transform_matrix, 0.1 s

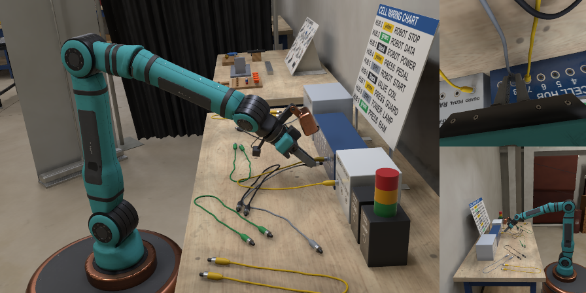R 744 -124 61, 71 7 -70, -10 100 -1, 13. Base. Camera 674 -1350 608, -14 92 -37, 99 12 -8
matrix: -0.698 -0.100 0.709 0.744 -0.074 0.995 0.066 -0.124 -0.712 -0.007 -0.702 0.061; gripper: 0.013
base: 0.000 0.000 0.000

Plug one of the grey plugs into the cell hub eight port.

matrix: -0.697 -0.102 0.710 0.754 -0.074 0.995 0.071 -0.122 -0.713 -0.003 -0.701 0.059; gripper: 0.000
